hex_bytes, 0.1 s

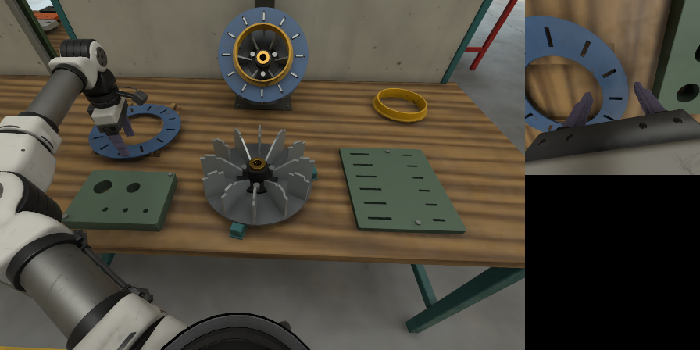R -364 449 537, 0 100 0, 19 0 -98, 74. Base. Camera 501, 0 73 68, 100 0 0

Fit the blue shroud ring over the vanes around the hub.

80181B85380E803801542800800800
